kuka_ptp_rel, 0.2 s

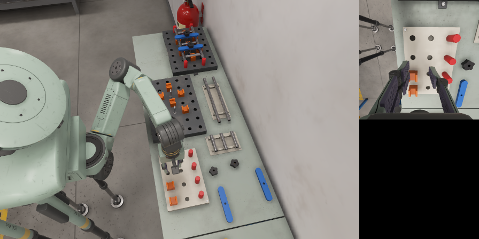R joints -64 113 58 131 52 96 15, 510 -57 111, 0 0 -100, 100 0 0, 41. Torso joints 581. Base. Camera 462 -431 1006, 11 54 -84, 98 -20 0

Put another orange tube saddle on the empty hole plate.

PTP_REL {A1 5.43, A2 -0.16, A3 1.13, A4 1.84, A5 0.79, A6 -1.68, A7 -6.39}
